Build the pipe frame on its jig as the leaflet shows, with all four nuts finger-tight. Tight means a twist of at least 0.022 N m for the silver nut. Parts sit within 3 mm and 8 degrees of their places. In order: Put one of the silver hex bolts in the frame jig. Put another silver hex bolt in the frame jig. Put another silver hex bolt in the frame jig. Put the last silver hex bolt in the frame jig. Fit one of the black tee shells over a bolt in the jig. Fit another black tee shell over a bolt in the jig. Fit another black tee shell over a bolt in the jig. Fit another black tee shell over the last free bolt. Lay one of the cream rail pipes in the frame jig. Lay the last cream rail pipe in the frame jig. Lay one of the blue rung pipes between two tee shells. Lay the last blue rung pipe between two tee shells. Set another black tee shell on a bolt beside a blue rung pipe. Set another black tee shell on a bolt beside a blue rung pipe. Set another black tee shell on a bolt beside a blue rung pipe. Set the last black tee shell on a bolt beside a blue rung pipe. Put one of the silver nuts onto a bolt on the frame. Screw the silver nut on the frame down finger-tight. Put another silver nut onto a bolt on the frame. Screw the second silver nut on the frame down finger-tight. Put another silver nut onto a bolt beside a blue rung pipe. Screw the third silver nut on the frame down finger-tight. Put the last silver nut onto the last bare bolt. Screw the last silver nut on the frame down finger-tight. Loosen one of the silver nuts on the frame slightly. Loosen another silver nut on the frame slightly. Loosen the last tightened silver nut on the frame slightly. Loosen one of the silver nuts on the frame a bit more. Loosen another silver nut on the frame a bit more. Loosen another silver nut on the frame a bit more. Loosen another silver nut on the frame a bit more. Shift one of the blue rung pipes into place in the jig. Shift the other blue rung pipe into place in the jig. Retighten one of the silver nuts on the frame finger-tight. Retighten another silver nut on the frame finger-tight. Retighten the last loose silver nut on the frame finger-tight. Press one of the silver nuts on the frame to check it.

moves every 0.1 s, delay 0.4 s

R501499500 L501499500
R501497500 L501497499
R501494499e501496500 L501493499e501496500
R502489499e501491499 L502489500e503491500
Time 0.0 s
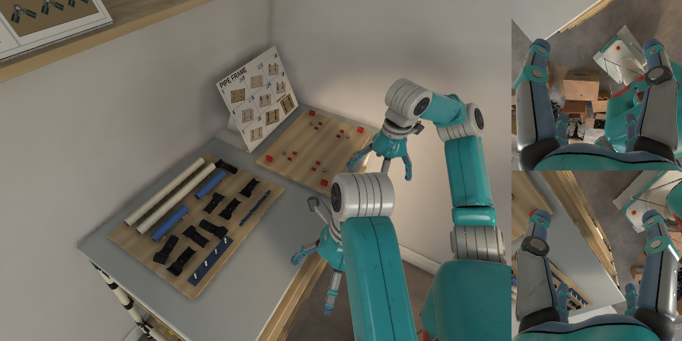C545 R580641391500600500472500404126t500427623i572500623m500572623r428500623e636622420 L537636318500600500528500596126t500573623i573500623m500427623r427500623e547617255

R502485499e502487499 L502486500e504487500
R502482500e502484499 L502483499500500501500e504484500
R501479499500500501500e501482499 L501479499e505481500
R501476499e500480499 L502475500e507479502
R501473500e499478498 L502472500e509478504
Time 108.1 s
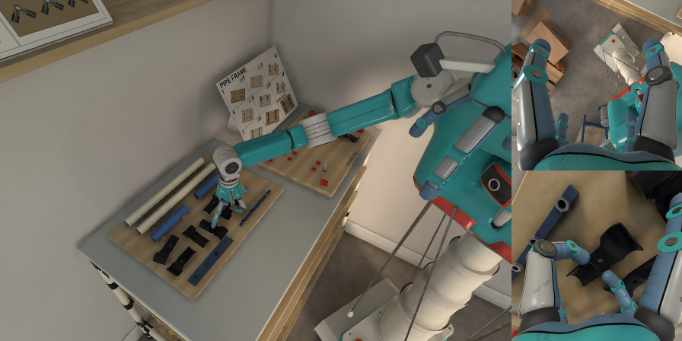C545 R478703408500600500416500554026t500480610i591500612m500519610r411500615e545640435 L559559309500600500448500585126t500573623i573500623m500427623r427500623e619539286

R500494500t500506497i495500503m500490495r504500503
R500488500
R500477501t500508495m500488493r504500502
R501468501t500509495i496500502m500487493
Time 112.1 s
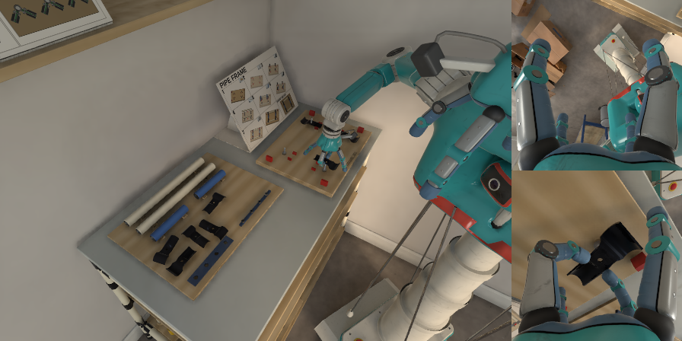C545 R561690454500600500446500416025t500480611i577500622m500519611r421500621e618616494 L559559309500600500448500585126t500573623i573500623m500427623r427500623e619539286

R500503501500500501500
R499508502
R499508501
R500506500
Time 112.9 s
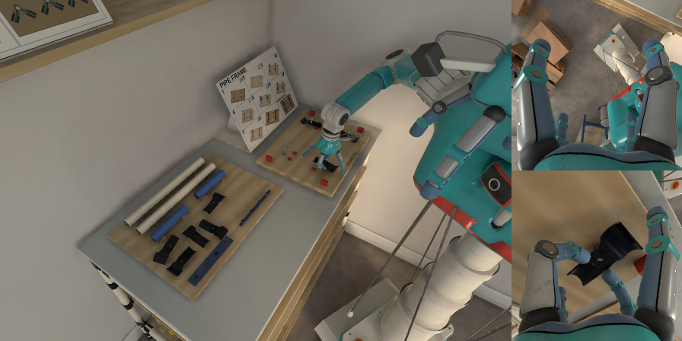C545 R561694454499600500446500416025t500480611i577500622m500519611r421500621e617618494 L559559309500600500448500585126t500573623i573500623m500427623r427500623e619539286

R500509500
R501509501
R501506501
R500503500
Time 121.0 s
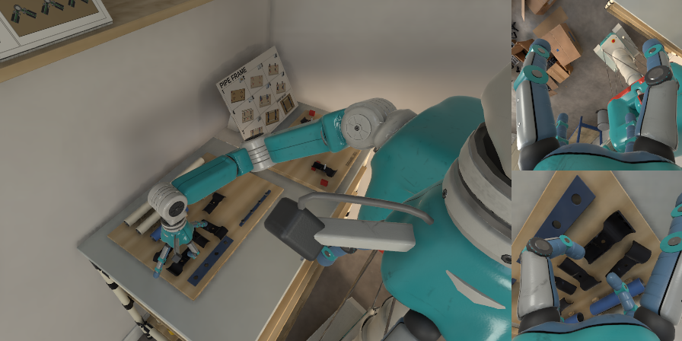C545 R449691360500600500416500553041t500473611i596500608m500527611r404500608e502641410 L527559267500600500435500576126t500573623i573500623m500427623r427500623e590539253

R501509500
hold
hold
R500498500
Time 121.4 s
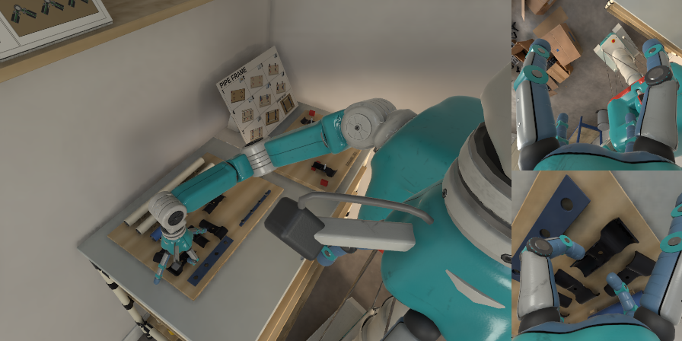C545 R448701359500600500416500554041t500473611i596500608m500527611r404500608e503645406 L527559267500600500435500576126t500573623i573500623m500427623r427500623e590539253

Rt500505500m500495500
Rt500506500
Rm500495500
Rt500504500m500495500
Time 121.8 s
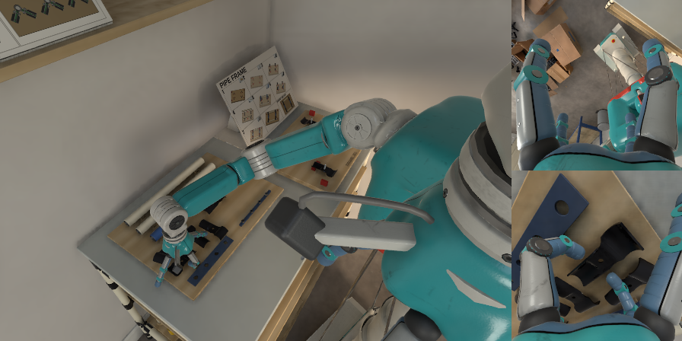C545 R448702359500600500416500554041t500473611i596500608m500527611r404500608e503645406 L527559267500600500435500576126t500573623i573500623m500427623r427500623e590539253

Rt500503500m500495500
Rt500503500m500495500
Rt500500499m500497498
Rt500502497i497500502m500494496r503500502
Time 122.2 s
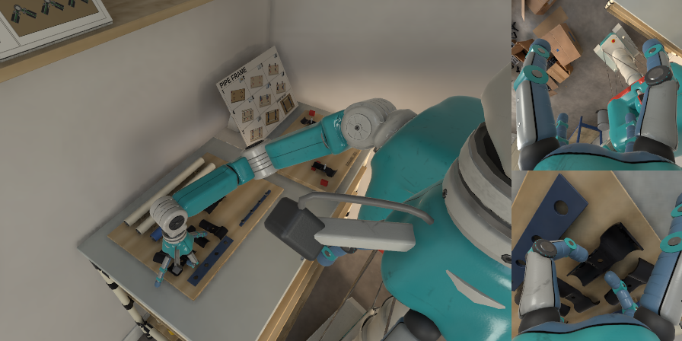C545 R448702359500600500416500554031t500478611i596500608m500522611r404500608e503645406 L527559267500600500435500576126t500573623i573500623m500427623r427500623e590539253

Ri496500503r505500504
Rt500504499m500494498
R501498500t500504499i498500502m500494498
R501493500i498500502m500493497r504500503
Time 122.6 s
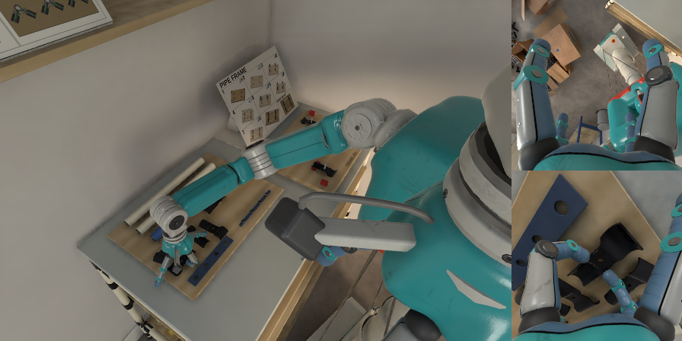C545 R448702359500600500416500554027t500479611i596500608m500520611r404500609e503645406 L527559267500600500435500576126t500573623i573500623m500427623r427500623e590539253

R501487501t500505498i497500503m500492496r504500503
R500477501t500506496i495500504m500491495r505500503
R500469501t500507496i495500504m500490495r505500503
R502463502t500508495i494500504m500489494r505500503
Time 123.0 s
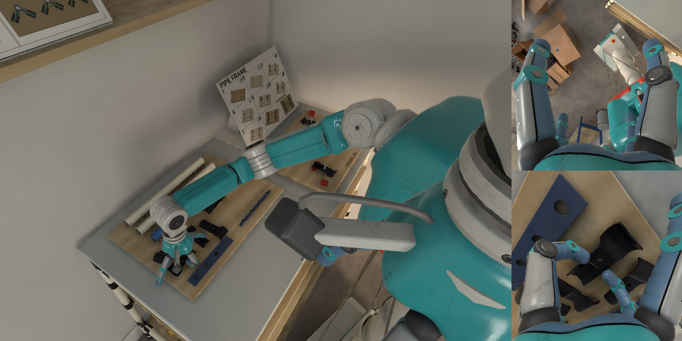C545 R448702359500600500416500554025t500480611i592500611m500519611r409500612e503645406 L527559267500600500435500576126t500573623i573500623m500427623r427500623e590539253

R504462504i495500503m500488493
R508473509t500509495i495500503m500487492r504500502
R509487513t500509494i495500503m500486491r504500502
R507495509i494500503r504500502
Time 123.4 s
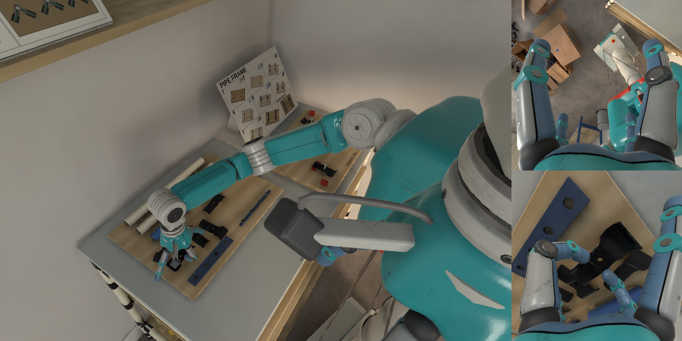C545 R448692360500600500416500554025t500480611i588500615m500519611r414500616e501641409 L527559267500600500435500576126t500573623i573500623m500427623r427500623e590539253

hold
hold
Ri496500502r502500502
hold
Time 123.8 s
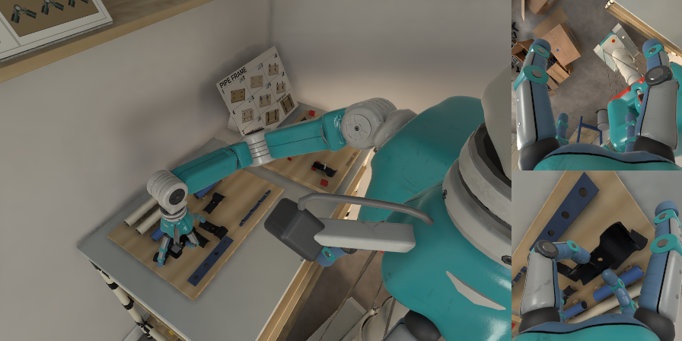C545 R451683364500600500416500554025t500480611i582500619m500519612r419500618e502639414 L527559267500600500435500576126t500573623i573500623m500427623r427500623e590539253

Rr503500502
Rr504500502
R500499500
hold
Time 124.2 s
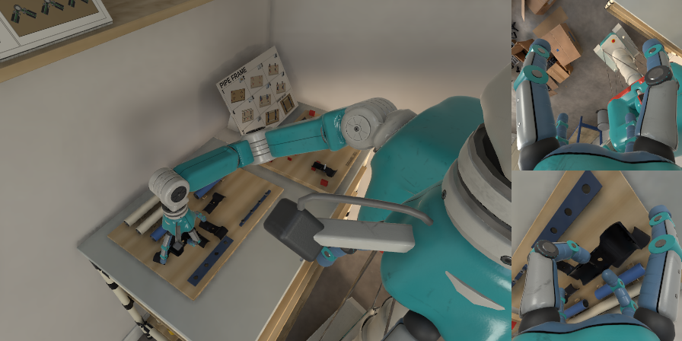C545 R451683364500600500416500554025t500480611i577500621m500519612r420500620e502639414 L527559267500600500435500576126t500573623i573500623m500427623r427500623e590539253

hold
hold
R509496512500504500500
R518495525500510500500e516496527
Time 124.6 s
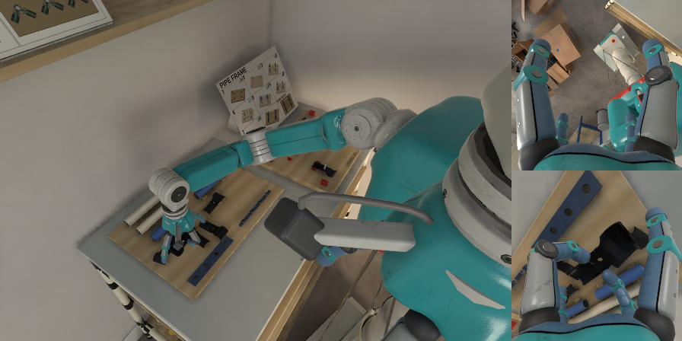C545 R451683364500600500416500554025t500480611i575500622m500519612r424500622e502639414 L527559267500600500435500576126t500573623i573500623m500427623r427500623e590539253

R527493538500515500500e523487543
R534492547500519500500e533487548
R539492552500521500500e543491546
R539492553500522500500
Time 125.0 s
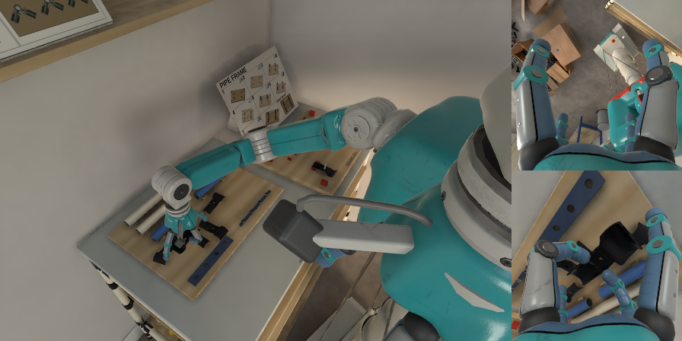C545 R454682369500600500420500560025t500480611i575500622m500519612r424500622e506638419 L527559267500600500435500576126t500573623i573500623m500427623r427500623e590539253

R539492553500522500500
R539493553500521499500
R539495553501521499500
R539496553501522499500
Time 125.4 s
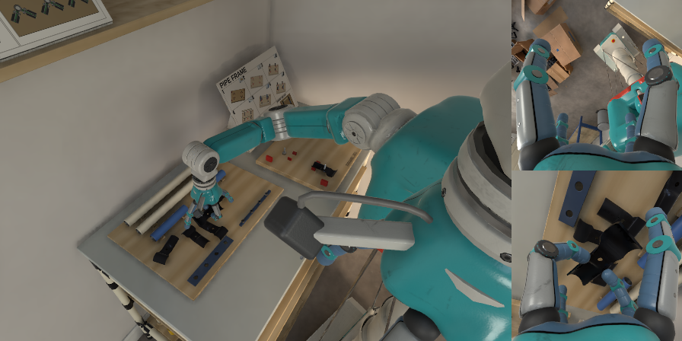C545 R470679391500600500442500582025t500480611i575500622m500519612r424500622e523634440 L527559267500600500435500576126t500573623i573500623m500427623r427500623e590539253

R539497553501522500500
R539499553501522500500
R538501553500521500500
R537502553500521499500e551500495
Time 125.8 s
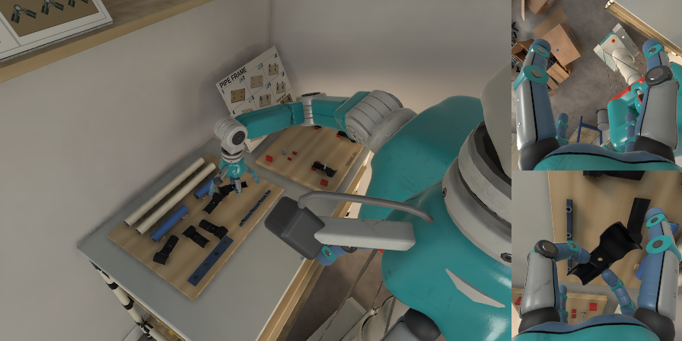C545 R486677415500600500472500596025t500480611i575500622m500519612r424500622e548631452 L527559267500600500435500576126t500573623i573500623m500427623r427500623e590539253

R538503554501522499500
R538504554501522500500
R538505554501521500500
R537506553501521500500e529501489
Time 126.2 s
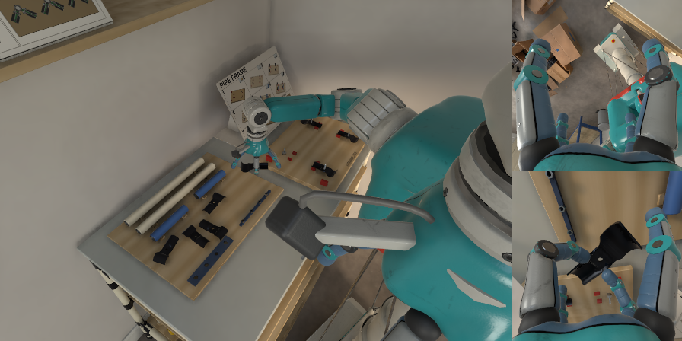C545 R503678439500600500505500600025t500480611i575500622m500519612r424500622e573630453 L527558267500600500435500576126t500573623i573500623m500427623r427500623e590538253

R535510550501520500500e520514484
R531515543500517500500e512517485
R520520527500511500500e505512490
R508520511e500509494
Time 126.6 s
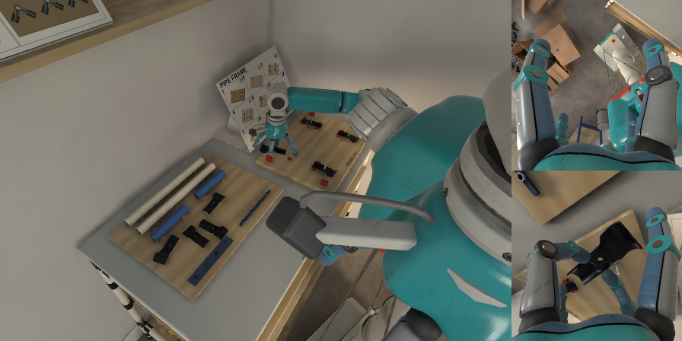C545 R519681463500600501538499592025t500480611i575500622m500519612r424500622e590629449 L528559267500600500435500576126t500573623i573500623m500427623r427500623e590539253

R502512502501501499500
L500499500
hold
R500498500
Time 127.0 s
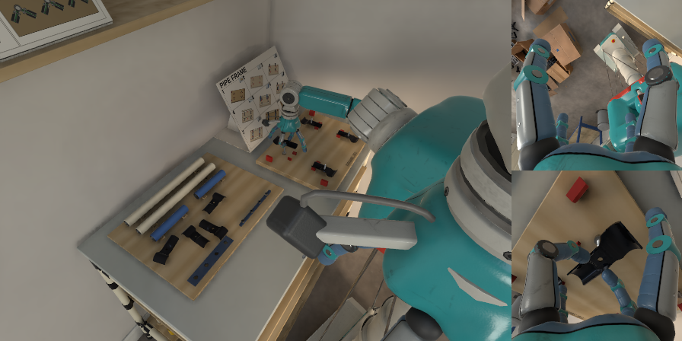C545 R528689476500600500554500584025t500480611i575500622m500519612r424500622e593635444 L528558267500600500435500576126t500573623i573500623m500427623r427500623e590539253

R500499500
R499503499
R498507498499501500500
R498507498
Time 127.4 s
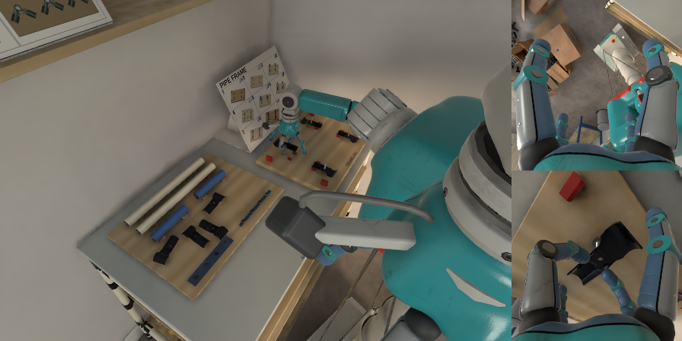C545 R528691476501600501554498584025t500480611i575500622m500519612r424500622e593635444 L527559267500600500435500576126t500573623i573500623m500427623r427500623e590539253

R499505499
R500503500
hold
hold
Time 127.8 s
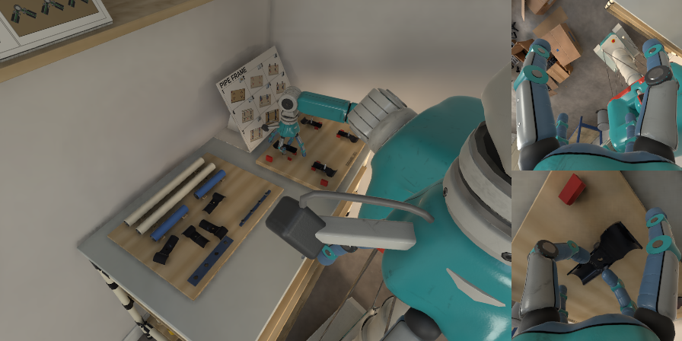C545 R527693476501600500555499584025t500480611i575500622m500519612r424500622e592637444 L527559267500600500435500576126t500573623i573500623m500427623r427500623e590539253

hold
R500503500
R501509499
R501509499
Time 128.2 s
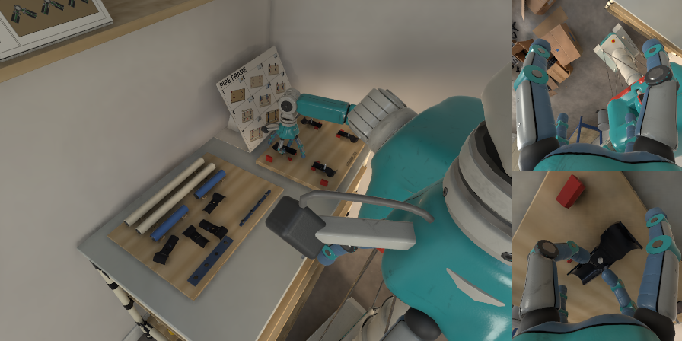C545 R527695476501600500555499584025t500480611i575500622m500519612r424500622e591637443 L527559267500600500435500576126t500573623i573500623m500427623r427500623e590539253

R500506500
hold
R501500500
hold
